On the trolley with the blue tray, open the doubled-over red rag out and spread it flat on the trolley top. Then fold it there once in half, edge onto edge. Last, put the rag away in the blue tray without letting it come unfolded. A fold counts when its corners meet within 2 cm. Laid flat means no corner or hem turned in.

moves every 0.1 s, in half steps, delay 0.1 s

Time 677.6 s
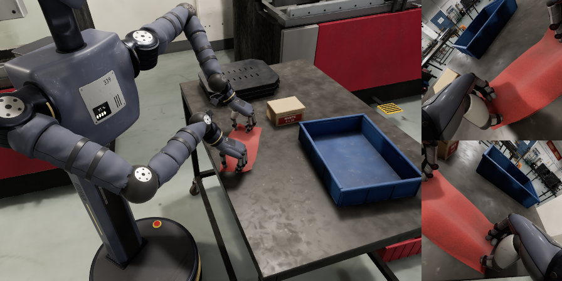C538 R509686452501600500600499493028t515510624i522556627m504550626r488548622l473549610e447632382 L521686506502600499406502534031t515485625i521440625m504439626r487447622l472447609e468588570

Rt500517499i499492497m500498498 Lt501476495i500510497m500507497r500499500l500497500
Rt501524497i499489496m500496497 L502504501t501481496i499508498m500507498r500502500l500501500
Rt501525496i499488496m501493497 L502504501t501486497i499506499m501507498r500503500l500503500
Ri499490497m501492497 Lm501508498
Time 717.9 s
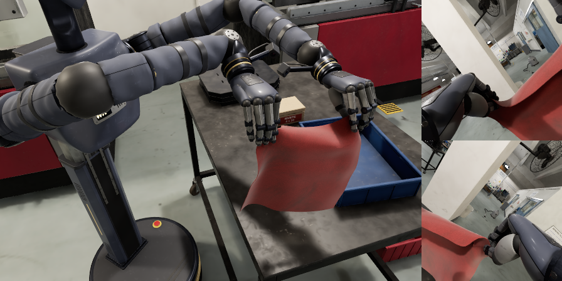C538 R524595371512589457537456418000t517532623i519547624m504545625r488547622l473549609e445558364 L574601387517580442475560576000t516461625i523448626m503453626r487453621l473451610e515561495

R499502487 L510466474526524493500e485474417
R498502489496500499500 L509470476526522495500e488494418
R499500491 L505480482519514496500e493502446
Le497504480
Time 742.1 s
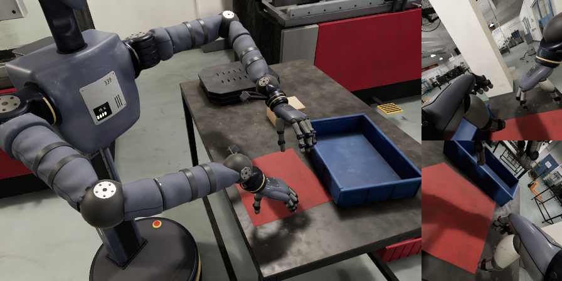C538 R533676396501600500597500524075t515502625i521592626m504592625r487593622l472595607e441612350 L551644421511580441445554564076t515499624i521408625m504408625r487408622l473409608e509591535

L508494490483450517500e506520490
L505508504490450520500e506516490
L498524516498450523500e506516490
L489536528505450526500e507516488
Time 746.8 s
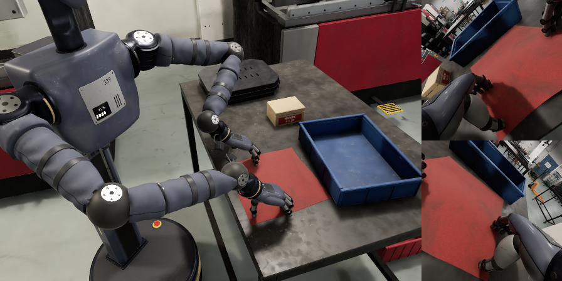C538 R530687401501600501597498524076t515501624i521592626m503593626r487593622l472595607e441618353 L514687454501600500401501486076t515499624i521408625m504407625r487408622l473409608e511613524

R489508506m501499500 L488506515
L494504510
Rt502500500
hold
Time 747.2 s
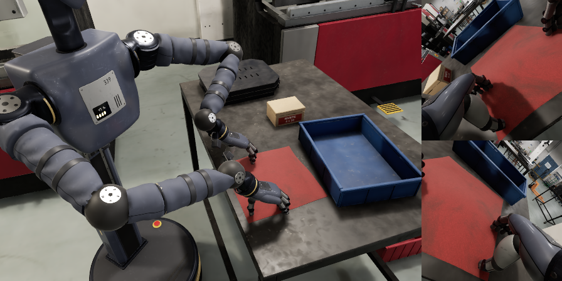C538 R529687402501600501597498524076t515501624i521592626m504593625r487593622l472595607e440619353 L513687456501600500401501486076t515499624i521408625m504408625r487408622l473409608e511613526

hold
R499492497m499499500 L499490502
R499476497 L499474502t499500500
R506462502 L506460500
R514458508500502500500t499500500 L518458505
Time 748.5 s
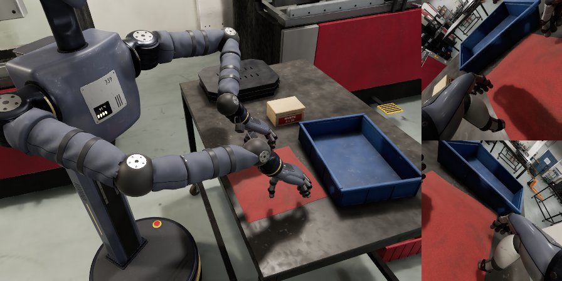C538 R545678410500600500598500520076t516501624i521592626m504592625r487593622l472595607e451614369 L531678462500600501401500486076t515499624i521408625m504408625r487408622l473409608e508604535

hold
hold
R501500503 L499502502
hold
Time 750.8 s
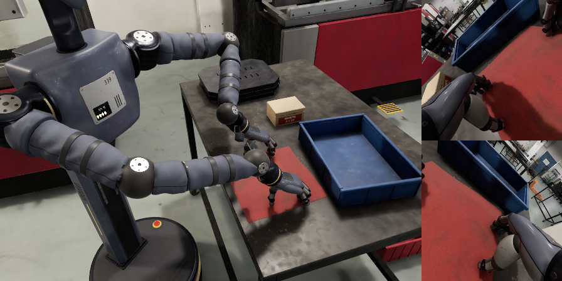C538 R546687410501600500598499521076t516501624i521592626m504592625r487593622l472594607e451618372 L531687463501600500401501486076t515499624i521408625m504407625r487408622l473409608e508608534

hold
hold
R500502500 L500502500
R499508502 L499508502
R499510502 L499510502
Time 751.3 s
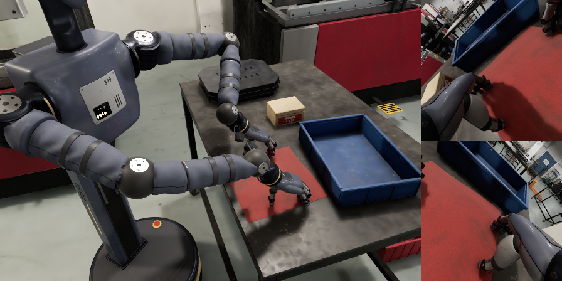C538 R546687410501600500598499521076t516501624i521592626m504592625r487593622l472595607e451618373 L531687462501600500401501486076t515499624i521408625m504407625r487408622l473409608e508608534

R497512501m501501500 L499512502
R500512500
L499510502t501500500
Lm500501501
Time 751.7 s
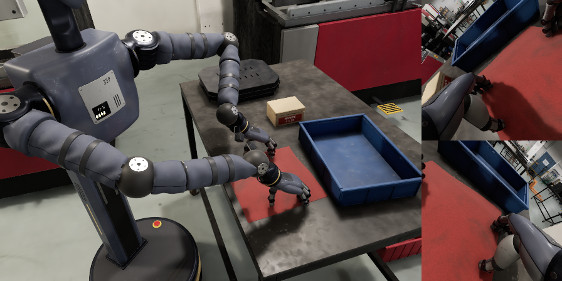C538 R546687410501600500598499521076t515501624i521592626m504592625r487593622l472595607e451618374 L531687462501600500401501486076t515499624i521408625m504407625r487408622l473409608e508608534

Rt501501500
hold
hold
Rt501507501i500496500m500495501r500496500l501496502 Lt500494500i500506500m500505500r500505500l499506501
R500510500499500502500t500507500m500495500 Ll499506501
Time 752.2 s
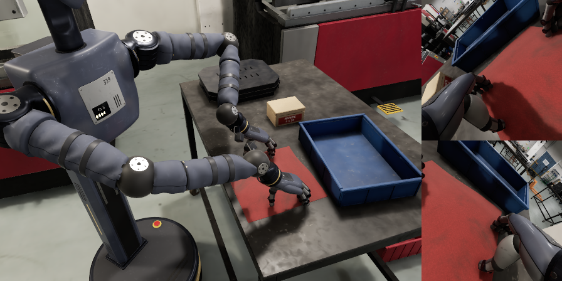C538 R546687410501600500598499521076t515501624i521591626m504592625r487592622l472594608e451618374 L531687462502600500401502486075t515499624i521409625m504408625r487409622l473410609e508608534

Ri500496500m500495500r500496500 Lt500493500i500506500r500505500l500504500
Ri500496500m500495500r500495500l500493501 Lt500493500i500506500m500505500r500505500l500499499
Rt500506500i500496500m500495500 L499508502502500501500i500506500m500505500r500505500l499497498
Ri500496500r500495500l500495500 Lt501493500i500506500m500505500r500505500l499494498
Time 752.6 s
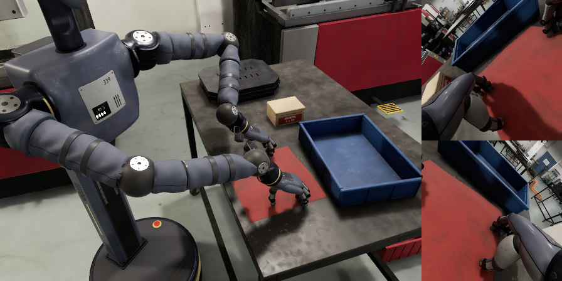C538 R546687410501600500598499521065t514506624i521586626m504586625r487586622l473585609e451618374 L531687463501600500401501486064t514494624i521417625m504413625r487416622l474418611e508608534

Rt501506501i500496500m500495501r500495500l500496500 L502508501t501493500i500505500m500505500r500505500l499492498
R499512497t501506501i500495500m500495501r500495500l500496500 Li500505500m500505500r500505500
Rt501506500m500495500r500495500l500496500 Lt500494500i500505500m500505500r500505500
R499512497t501505500i500495500m500495500r500495500l500496500 Lt500494500i500505500m500505500r500505500
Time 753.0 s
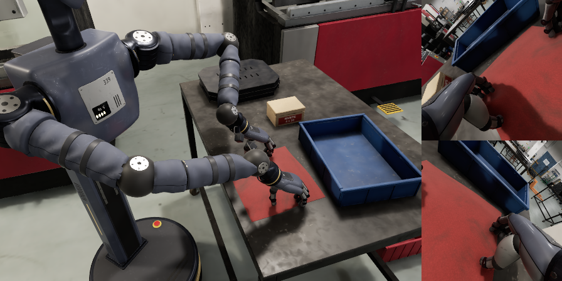C538 R546687410501600500598499521058t514508625i521581626m504581625r487580622l473580609e451618374 L531687463501600500401501486054t515490624i521423625m504419625r487422622l473410609e508608534

R501510498i500495500m500495500r500495500l500496500 L500510500t500494500i500505500m500504500r500505500
Rt501505500i500495500m500495500r500495500l500496500 Li500505500m500504500r500505500
R501512498t500505500i500495500m500495500r500494500l500496500 Lt501495500i500504500m500504500r500505500
Rt500506500i500495500m500495500r500494500l500496500 L501508503i500504500m500504500r500505500
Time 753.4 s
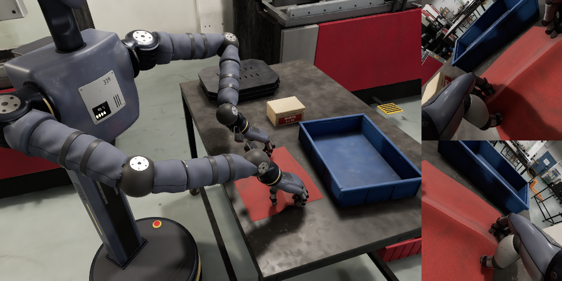C538 R546687410501600500598499521050t515511624i521576626m504575625r487574622l473575609e451618374 L531687462501600500401501486045t514486624i521427625m504423625r487428622l473410609e508608534

Ri500494500m500495500r500494500l500496500 Lt501496500i500504500m500504500r500505500
Rt500506500i500494500m500495500r500494500l500495500 Lt501496500i500504500m500504500r500505500
R501510498t501506500i500494500m500495500r500494500l500495500 Lt500496500i500504500m500504500r500505500
Rt501506500i500494500m500495500r500494500l500495500 Li500504500m500504500r500505500
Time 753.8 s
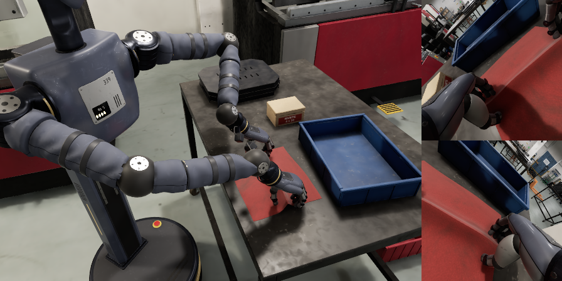C538 R546687410501600500598499521039t514515624i521570626m504569625r487566622l473570609e451618374 L531687463501600500401501486037t515482624i521432625m504428625r487434622l473410609e508608534

Rt501506500i500494500m500495500r500494500l500495500 Lt500496500i500504500m500504500r500505500
Rt500506500i500494500m500495500r500494500l500495500 Li500504500m500504500r500505500
Rt500506500i500494500m500495500r500494500l500495500 Li500504500m500504500r500505500
R499512497t500506500i500494500m500495500r500494500l500495500 Lt501496500i500504500m500504500r500505500
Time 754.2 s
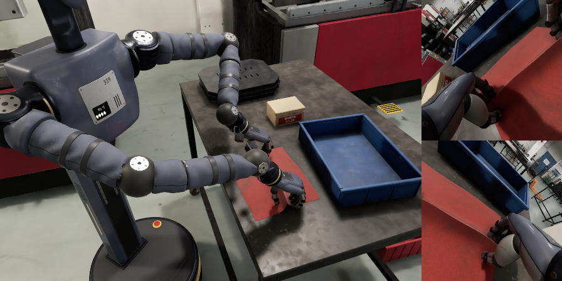C538 R546687410501600500598499521028t515520624i521563626m504563625r487558622l472563609e451618374 L531687463501600500401501486030t514480624i521436625m504433625r488440622l472410609e508608534

Rt500506500i500494500m500495500r500494500l500495500 Li500504500m500504500r500505500
Rt500507500i500494500m500495500r500494500l500494500 Li500504500m500504500r500506500
Rt500507500i500494500m500495500r500494499l500494500 L500508500t500497500i500504500m500504500r500506500
R501512498t500507500i500493500m500495500r500494499l500494500 Lt500497500i500504500m500504500r500506500
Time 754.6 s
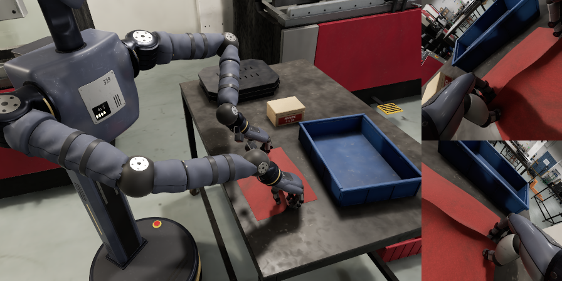C538 R546687410501600500598499521016t515526625i521556626m504557625r487551622l472556609e451618374 L531687463501600500401502486022t515477624i521441625m504438625r488447622l472410609e508608534

Rt500508500i500493499m500495500l500494500 Li500504500m500504500r500506500
R501510498t500507500i500493498m500495500l500494500 Lt500497500i500504500m500504500
Rt500507500m500495500 Lt501496500i500504500m500504500
R501512498t501508500i500497499m500495500 Li500504500m500504500
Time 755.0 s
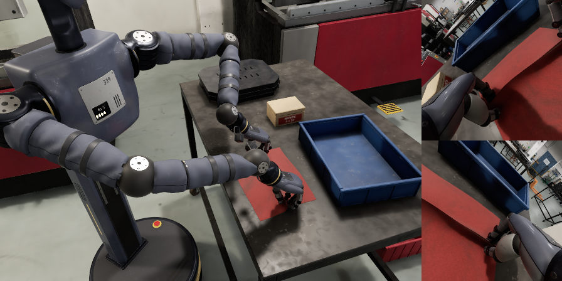C538 R546687410500600500598500521003t514532625i521549625m504551625r487547621l472549610e451618374 L531687463501600500401501486015t515474624i521446625m504442625r488452622l472410609e508608534

Rt501507498i500499499m500499499 Lt500496500i500504500m500504500
R501512498t502517495i499493497m500497498 Lt500496501i500504500m500504501
Rt503525491i499487495m500494497 Li500504499m500504500
Rt503527490i499485494m501493497 Lt500495500m500505500
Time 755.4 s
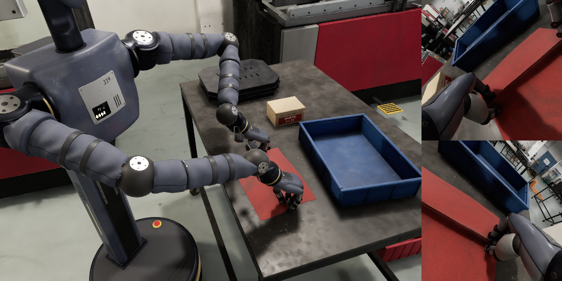C538 R546687410500600500598500521001t514534625i521550625m504549625r487547621l472549610e451618374 L531687462501600500401501486007t514471625i521451625m504447625r488453622l472410609e508608534

Lt501494500m500505500
Rt502528489m501493497 Lt501493500i500501500m500505500
Rt502528489 Lt501493498i499500500m500502499
Lt502483495i499506498m500505498
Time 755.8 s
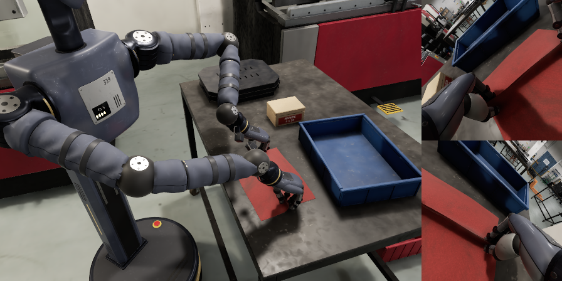C538 R546687410501600500598499521000t516534625i524549625m505549626r487548622l472549610e451618374 L531687462501600500401501486003t514469625i521452625m504450626r488452622l472410609e508608534

Lt503475491i499512495m501507496
Lt503473491i499512495m501507497
Lt503473490
R500502500 L500502500i495510495m500506497l500501500
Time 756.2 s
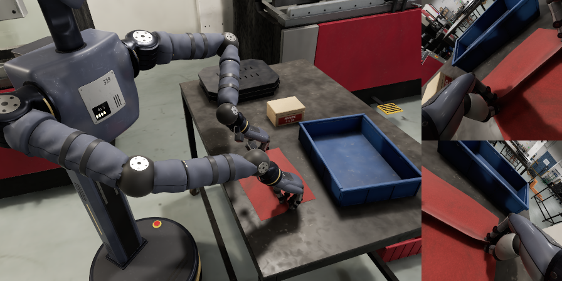C538 R546687410501600500598499521000t516534625i524549625m505549626r487548622l472549610e451618374 L531687463501600501401501486001t516469625i525454624m505452625r487451623l472410609e508608534

R501488498 L500486500
R501468498 L502466501499500502500
R500448500 L499448502i497512494l500501500
R499438497 L500440500l500502501
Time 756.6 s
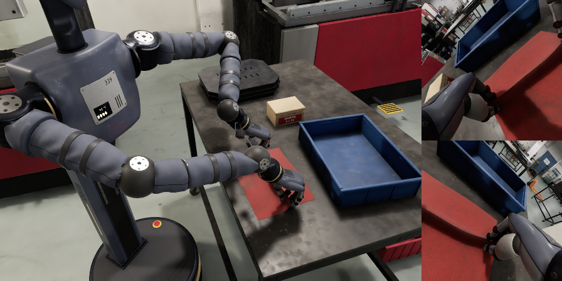C538 R546681410500600500598500521000t516534625i524548625m505549626r487548622l472549610e452615371 L531680463500600500401500486001t515468625i522452625m505452625r487452622l472411609e507606536

R502434494502500501500 L505438498500502500500
R504440489502500494500 L511442494502504494500
R506450485503500482500 L518446487505506482500l500499500
R505454481504500474500 L522452483506510472500l501498499e510490485
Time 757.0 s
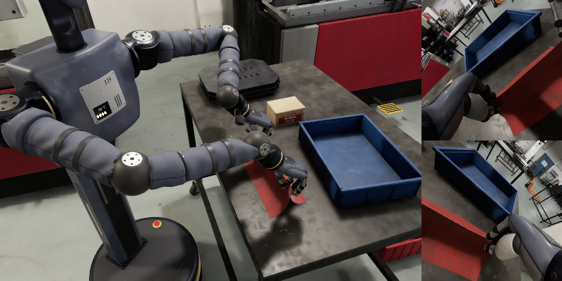C538 R547668408507600501598493520000t516534625i524549625m505548626r487549622l472549610e451609364 L534668462506600502401506489001t515467625i521452625m505452625r487452622l472413610e507602537

R507456477505500470500 L524456481505512470500r500501499
R509456478505500470500 L527458480505512470500
R509460478505500470500 L531460482507510471500
R506470483505500476500 L525468486505508476500l500497499
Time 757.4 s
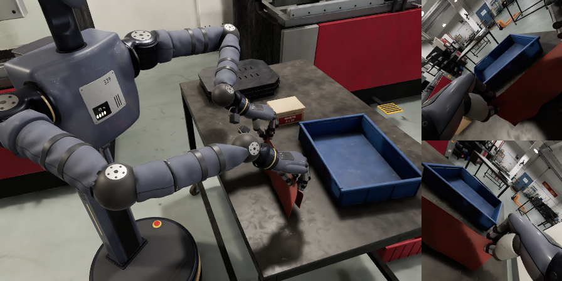C538 R550658403529596504594471520000t516534625i524549625m505549626r487549622l472549609e445608355 L540658458528596505404528498001t515467625i521451625m505452625r487452622l472413610e509601534

R504486491 L511484494502504488500
hold
hold
hold
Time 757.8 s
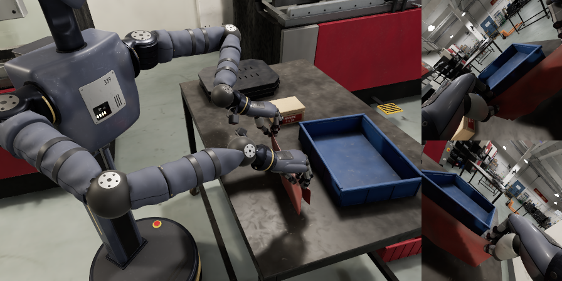C538 R550656402533594505592466519000t516534625i524549625m505549626r487548622l472549609e444609353 L542656457533594505406533500001t515467625i521451625m505452625r487452622l472413610e510601533

hold
hold
R498502499
hold
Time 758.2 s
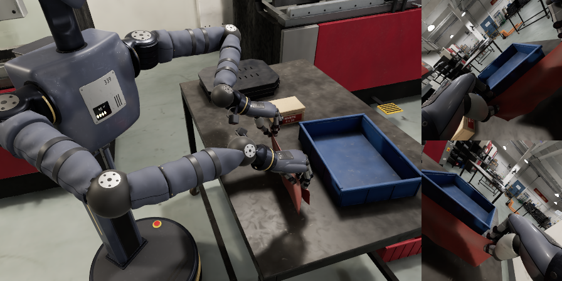C538 R550656402533594505592467519000t516534625i524549625m505549626r487549622l472549610e444609353 L542656457533594505406533500001t515467625i521451625m505452625r487452622l472413610e510601533

hold
hold
L500500500
hold
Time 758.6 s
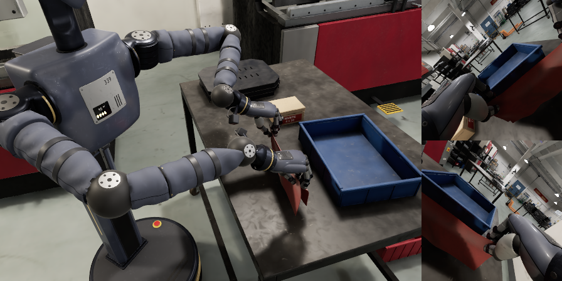C538 R550656402533594505592467519000t516534625i524549625m505549626r487549622l472549609e444609353 L542656457533594505406533500001t515467625i521451625m505452625r487452622l472412610e510601533

hold
hold
hold
hold
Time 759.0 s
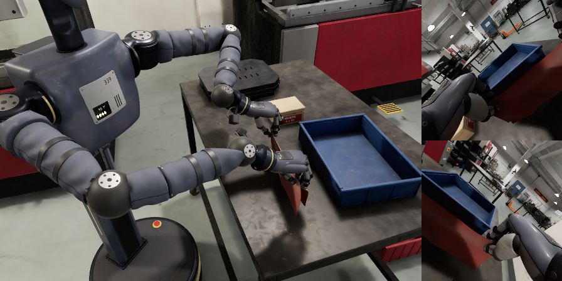C538 R550656402533594505592467519000t516534625i524549625m505549626r487549622l472549610e444609353 L542656457533594505406533500001t515467625i521451625m505452625r487452622l472412610e510601533

hold
hold
hold
hold
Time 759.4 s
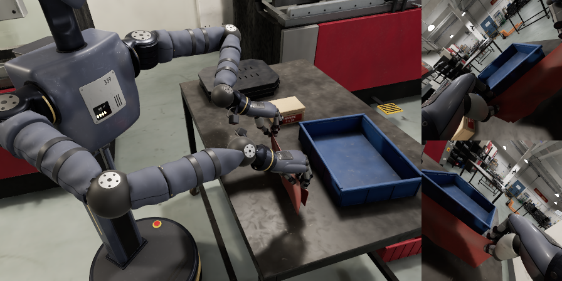C538 R550656402533594505592467519000t516534625i524549625m505549626r487549622l472549609e444609353 L542656457533594505406533500001t515467625i521451625m505452625r487452622l472412610e510601533

hold
hold
hold
hold
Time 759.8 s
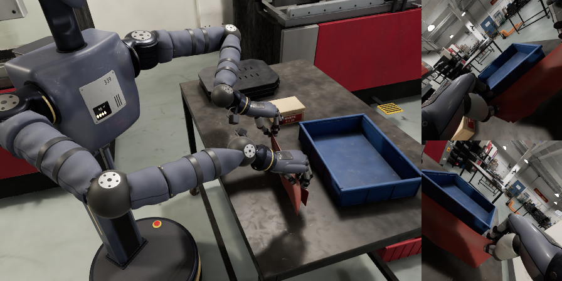C538 R550656402533594505592467519000t516534625i524549625m505548626r487549622l472549610e444609353 L542656457533594505406533500001t515467625i521451625m505452625r487452622l472412610e510601533

hold
R488518498499502497500 L490520498501500498500
R476534495 L478536496
R461534491 L462534494
R450522490 L450522491e508516479
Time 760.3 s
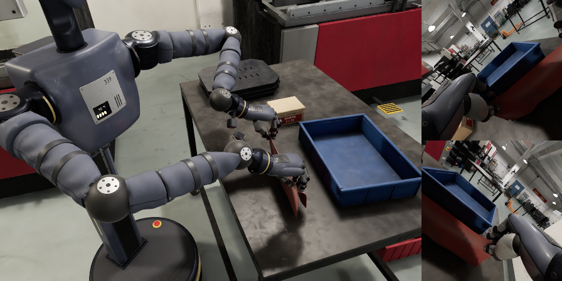C538 R547661402534594505592466519000t516534625i524549625m505548626r487549622l472549610e440614350 L539661456534594505406534500001t515467625i521451625m505452625r487452622l472412610e510604531

R448522491501500496500 L445522492501500498500e510518474
R450528491502500494500 L449528493500500494500e510524469
R453538493500500494500 L455538494501500492500
R460542493501498492500 L460542493503500493500
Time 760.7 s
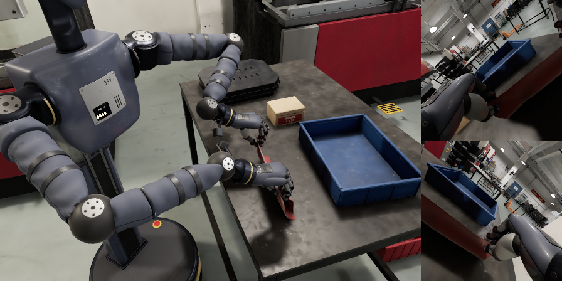C538 R536666400537593505591463518000t516534625i524549625m505549626r487548622l472549610e431622344 L528667455537593505407537500001t515467625i521451625m505452625r487452622l472412610e512609525

R464540495501498492500e453560495 L464540495502500494500i498514494
R468534499503500493500e440598518 L465534495500500494500
R471528502503500493500e428626547 L471530497501500492500
R478522500500500494500e433618562 L477522498501500492500
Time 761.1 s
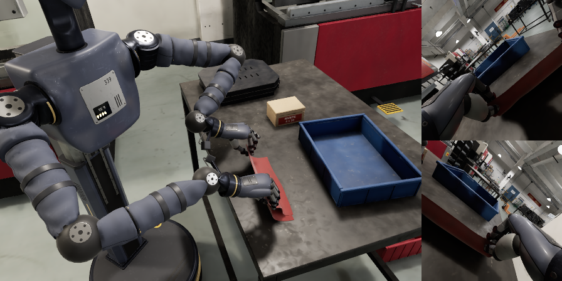C538 R529674399542590507589457518000t516534625i524549625m505549626r487548622l472549609e419641347 L521675453542591506409542501001t514467625i520451625m505452625r487452622l472412610e512617518

R484516496500500494500e443594566 L482516495500500494500
R485516494500500494500e452572559 L482516487500502496500e474560507
R485516494501500492500e459554551 L483516489500502496500e440598539
R484516496501500492500e461542545 L487516506503498493500e429594546
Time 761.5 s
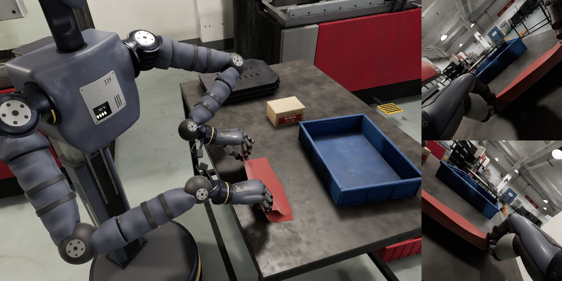C538 R525678398546588507586453518000t516534625i524549625m505549626r487548622l472549609e408658360 L517678451546589506411546501001t514467625i520451625m505452625r487452622l472412610e506630519

R481518499499500491500e461536541 L488516510504498489500e448562525
R479520498500502489500e461532534 L482518502502500488500e466544506
R481522495502502490500e463524524 L482518497500500489500e467542502
R483518494504500491500e467516513 L480520497502500490500e464542503
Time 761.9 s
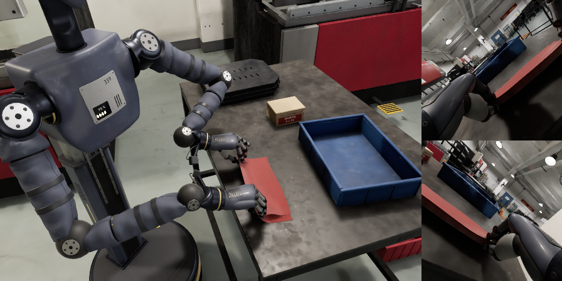C538 R521682398552585507583447518000t516534625i524549625m505549626r487548622l472549609e400664367 L514682452552585508414552502001t514467625i520451625m505452625r487452622l472412610e497642522

R482516495501500492500e471510504 L481520499502500490500e466536500
R484514496500500494500e477504498 L484514498500500494500e475526499
Re488502498 L492506499
L498502499
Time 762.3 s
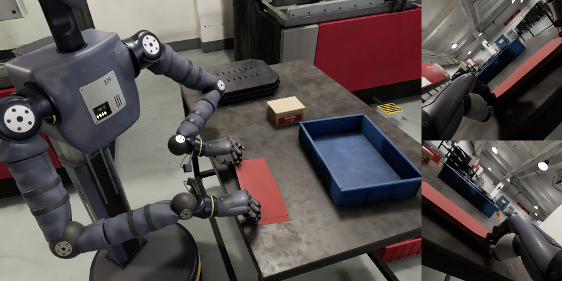C538 R518685397557582508580443517000t516534625i524549625m505549626r487548622l472549609e395666367 L510685452556582509418557502001t514467625i520451625m505452625r487452622l472412610e492647522

hold
R500500500
Rt501525491i495488495m500495497r500501500l500502500 L499502502501500498500t503477491i499511495m500504497r500499500
R498500499t500512495i497500499m499506499r500509501l499509501 L497500501t502489496i500499499m499494499r499493501l500502500
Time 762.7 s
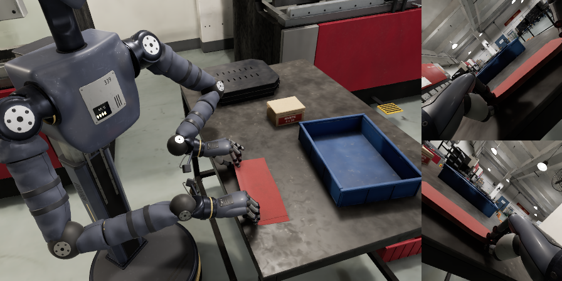C538 R518685397557582508580443517000t516534625i523549625m504549626r487548622l472549609e395666367 L510685452557582509418557502001t514467625i520451625m504452625r487452622l472412610e492647522

R496498499t499494499i499515501m500514500r500517501l499520501 Lt501505499i501485501m500486500r499481501l501508501
R496496499t500487499i501521501m500518500r499525501l500521500 L496498500t500513500i502478500m500482500r500480501l501511500e492504503
R496496500t500483500i500523498r501517500l501514499 Lt500516501i501479500r500485500l502511499e490506505
R496498500t500490500i499513498m500512500r501509499l501507499 L496496499t500510501i500488500m500488501r500494499l501507498
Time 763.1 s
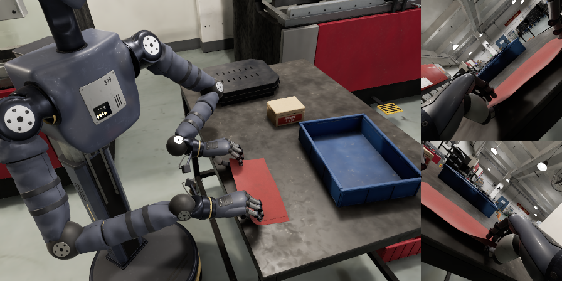C538 R518684397557582508580443517026t515526624i521568626m504566625r487571623l472570610e394666367 L509685452557581509418557502024t515472623i521431625m504434625r487432623l473425611e490648522

R496500500t500495500i500504499m500507500l501505499 L496498499t500509501i500497500r501495499l499498499
R496500499t500496501m500504500r500500499 L494500498t500508501m500496500r501496499l499498499e493506502
R496500499t500496501 L494500498t500508501e490508503
R494498498t500496501 L494498500t500508501r500499500e492506503
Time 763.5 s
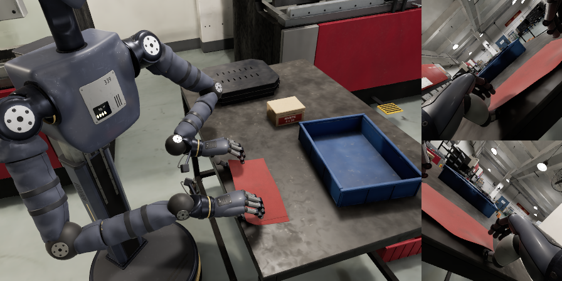C538 R517684397557582508580443517034t515523624i521572625m504572625r488573622l473575609e394666367 L509684452557582509418557502033t515476624i521428626m504428625r488427621l472425609e489649523

Rt500495501 Lt500508501e495506502
R496498500 L496500499t500507501
R496498500 L496500499
L496500499t500506501e492504503
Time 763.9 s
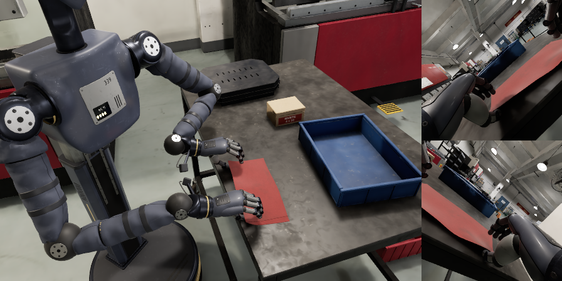C538 R516683397557582508580443517036t515521625i521572625m504572625r488573621l473575609e393666367 L508683452557582509418557502037t515479624i521428626m504428625r488427622l472425609e488650523

R494492498 L492494499e483510506
R487478495 L484480502e472516511
R484466492t500501500 L481468504t500502500e467520513
R483464489 L479464505t500496499e463520512
